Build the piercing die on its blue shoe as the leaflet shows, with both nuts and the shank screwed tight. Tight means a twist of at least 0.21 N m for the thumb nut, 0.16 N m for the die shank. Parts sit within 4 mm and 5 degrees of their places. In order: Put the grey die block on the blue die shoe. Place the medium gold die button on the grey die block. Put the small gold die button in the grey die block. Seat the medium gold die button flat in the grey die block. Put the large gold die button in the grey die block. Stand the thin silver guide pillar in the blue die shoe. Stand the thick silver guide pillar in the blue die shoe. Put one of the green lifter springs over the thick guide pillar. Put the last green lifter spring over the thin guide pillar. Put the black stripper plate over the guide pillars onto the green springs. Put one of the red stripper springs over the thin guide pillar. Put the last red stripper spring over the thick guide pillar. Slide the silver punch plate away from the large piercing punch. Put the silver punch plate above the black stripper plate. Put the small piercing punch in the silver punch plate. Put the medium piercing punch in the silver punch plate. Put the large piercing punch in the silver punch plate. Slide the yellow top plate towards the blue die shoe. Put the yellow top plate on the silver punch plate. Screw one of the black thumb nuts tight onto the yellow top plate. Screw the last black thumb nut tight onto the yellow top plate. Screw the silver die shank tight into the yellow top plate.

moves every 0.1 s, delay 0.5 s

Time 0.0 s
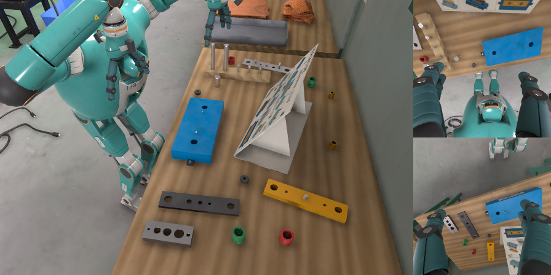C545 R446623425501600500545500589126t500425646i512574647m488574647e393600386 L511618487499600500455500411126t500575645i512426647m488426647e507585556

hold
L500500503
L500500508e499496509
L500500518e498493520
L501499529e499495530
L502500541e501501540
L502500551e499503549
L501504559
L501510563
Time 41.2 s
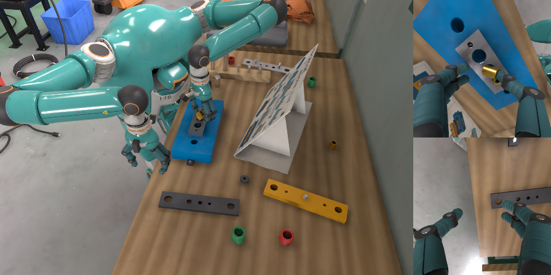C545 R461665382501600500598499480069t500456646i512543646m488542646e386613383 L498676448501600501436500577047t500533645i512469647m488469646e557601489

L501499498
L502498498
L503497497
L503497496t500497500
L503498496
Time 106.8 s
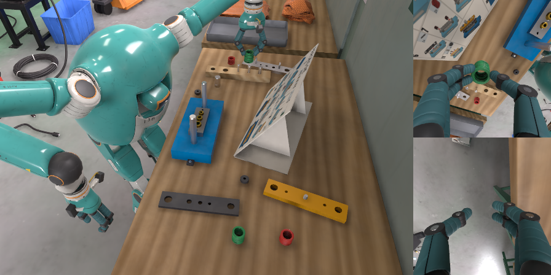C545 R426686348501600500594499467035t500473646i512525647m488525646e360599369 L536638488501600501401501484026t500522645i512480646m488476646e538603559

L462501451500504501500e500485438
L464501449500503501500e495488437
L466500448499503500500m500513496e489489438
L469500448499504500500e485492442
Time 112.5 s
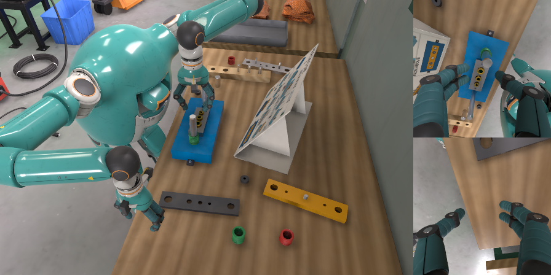C545 R466678345501600501594500467061t500460646i512538647m488538646e392625345 L496648432501600500400501495045t500531645i512470646m488469646e538593492

R559500497 L543500547500490500500e501510562
R554500496 L542499547501490500500e497511559
R545499496 L543499547501490500500e493512556
R535501497 L543501547501490500500e489513553
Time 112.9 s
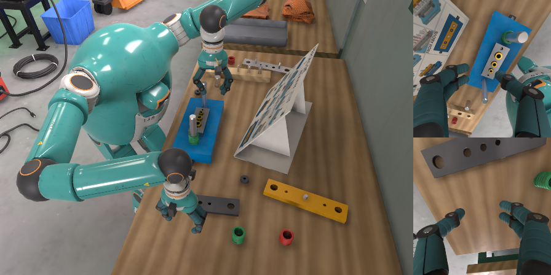C545 R490677344500600501594500467061t500460646i512538647m488538646e413632343 L510647447500600501401500483045t500531645i512470646m488469646e544594509

R523501498 L542500547500490500500e486514549
R513500499 L542499547500490500500e484513544
R506500499 L541500545500490500500e483510537
L538501542501491500500
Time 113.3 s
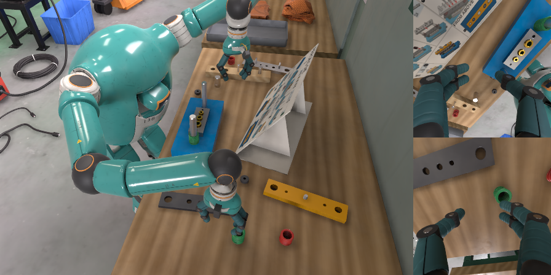C545 R517677343501600501594500467061t500460646i512538647m488538646e444635352 L531646470500600500406500466045t500531645i512470646m488469646e544600542

L532500535501492499500
L525500527500494499500
L516500518500496500500
L510500511
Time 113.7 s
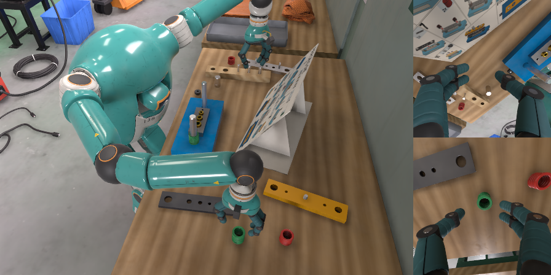C545 R524677342501600500594499467061t500460646i512538647m488538646e451634356 L549646490499600499412498453045t500531645i512470646m488469646e537606562

L505500504501499499500
L501500501
hold
hold
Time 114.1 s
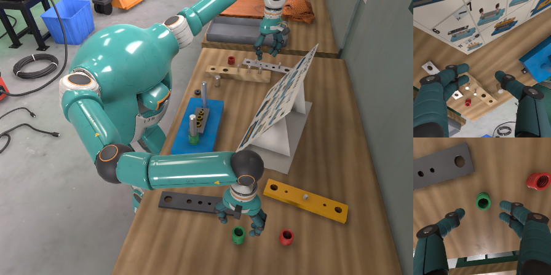C545 R524677342502600500594499467061t500460646i512538647m488538646e451634356 L560646503498600499417498445045t500531645i512470646m488469646e533608569

R500503500t500505500i500495500m500495500
R500507500
R501513500t500505500i500495500m500495500
R501516500t500505500i500495500m500495500
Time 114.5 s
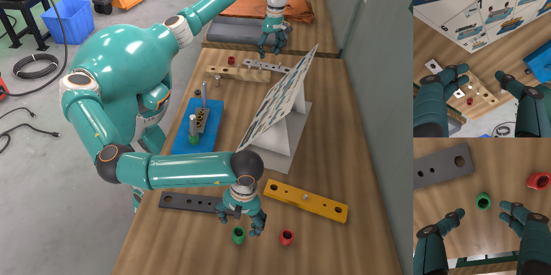C545 R524677342502600500594499467061t500460646i512538647m488538646e451634356 L562647504499600500417499444045t500531645i512470646m488469646e533608570

R501518500t500506500i500495500m500495500
R500517500t500506500i500495500m500495500
R500514500t500506500i500495500m500495500
R500510500t500506500i500495500m500495500
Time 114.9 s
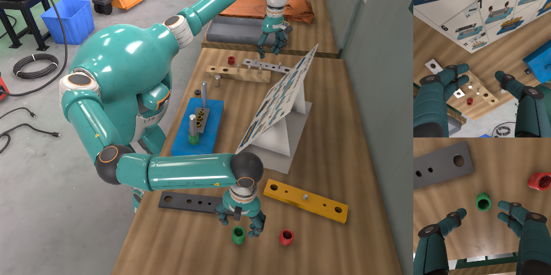C545 R524680342502600500594498467053t500465646i512534647m488534646e451635356 L562646504499600500417500444045t500531645i512470646m488469646e533608570

Rt500506500i500495500m500495500
R500501500t500506500i500495500m500495500
Rt500506500i500495500m500495500
Rt500501499i500495500m500495500
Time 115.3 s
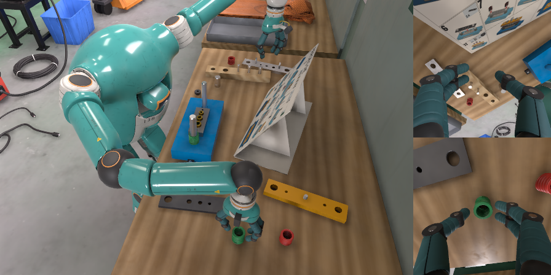C545 R524687342501600500594499467041t500471646i512529647m488529647e451639356 L562646504499600500417500444045t500531645i512470646m488469646e533608570

Rt500504499i500498500m500499500
Rt500509497i500495498m500495498
Rt500514495i500492497m500493497
Rt500515495i500490497m500491497
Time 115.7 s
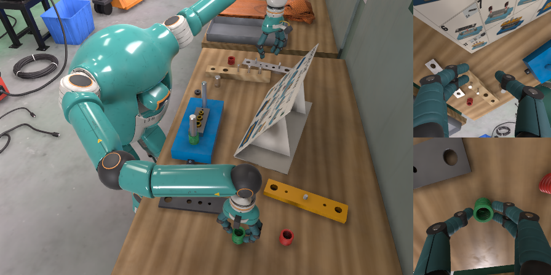C545 R524688342502600500594499467030t500477646i512524647m488524647e451640356 L562646504499600500417500444045t500531645i512470646m488469646e533608570

Ri500489497m500490497
hold
hold
R500496500
R499490502
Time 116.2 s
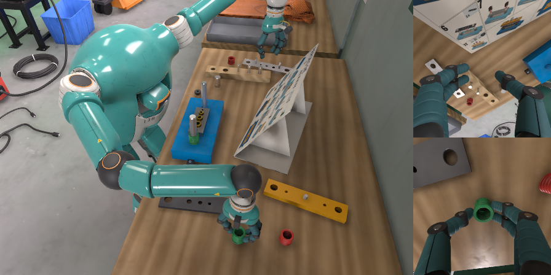C545 R524688342502600500594499467028t500479645i512523647m488523646e451640356 L562647504499600500417499444045t500531645i512470646m488469646e533608570

R499480508500499500500
R498472515500498500500e498484498
R496463525500497501500
R494457534500496501500
R492454544500495500500e496472499 L500500500
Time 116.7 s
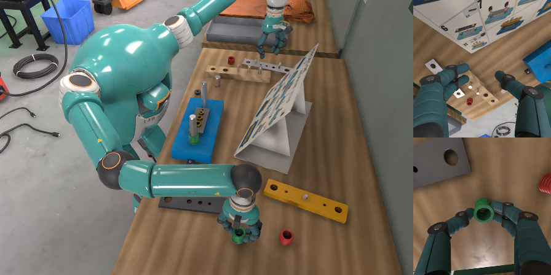C545 R524687342502600500594499467027t500479645i512523647m488523646e450639356 L562647504499600500417499444045t500531645i512470646m488469646e533608570

R491454552500494500500e494464501
R490454557501494500500e499458506
R489455560501493500500e500455510
R489457561501493501500e504459514
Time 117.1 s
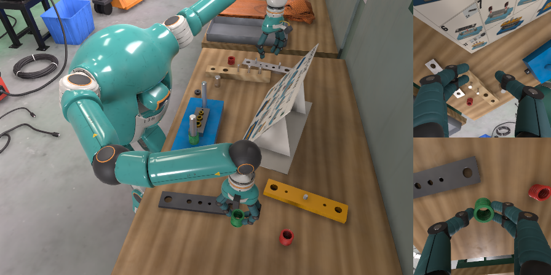C545 R522672353501600500596499471027t500479645i512523647m488523646e449632355 L562646504499600500417499444045t500531645i512470646m488469646e533608570

R489460562501493501500e507463519
R489467562501493500500e510470519
R488479561500493501500e512481518
R489485562500493500500e516485520
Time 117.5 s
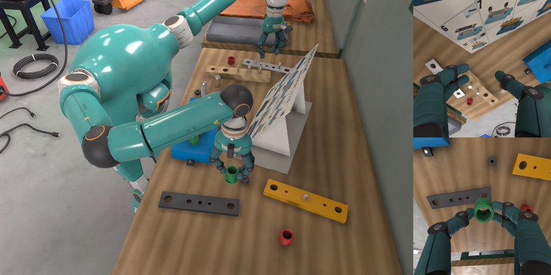C545 R518652377501600500598499480027t500479645i512523647m488523646e448614357 L562646504499600500417499444045t500531645i512470646m488469646e533608569

R489495562501493501500e517490520
R489498562501493500500
R489499562501493500500
R489500561501493500500
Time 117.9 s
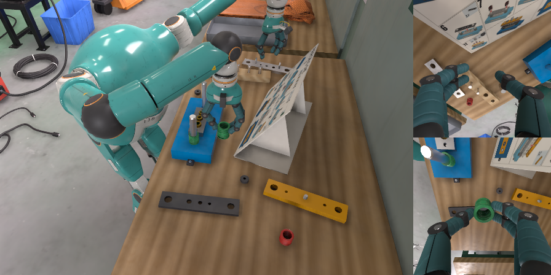C545 R512638403501600500600499491027t500479645i512523647m488523646e452601365 L562646504499600500417500444045t500531645i512470646m488469646e533608570

R489499561501493500500
R488499561500493500500
R489500558500493501500e518490539
R490500552501494501500e514491536
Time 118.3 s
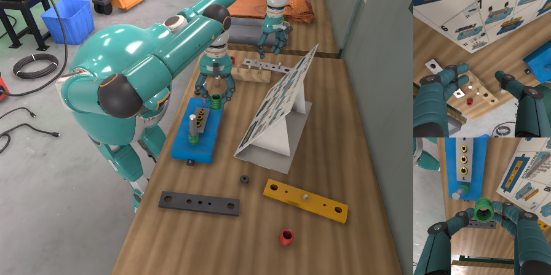C545 R508637427501600500600499500027t500479645i512523647m488523646e458598372 L562646504499600500417500444045t500531645i512470646m488469646e533608569

R492501543501495500500e511494531
R494506533501496500500
R495510524501497500500
R497511514
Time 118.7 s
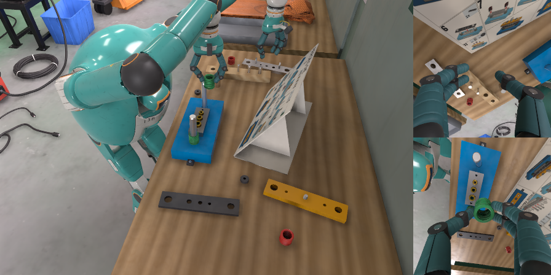C545 R502637457500600499599500512027t500479645i512523647m488523646e470593391 L562646504499600500417500444045t500531645i512470646m488469646e533608569

R499509506
R500505501
R500502500
hold
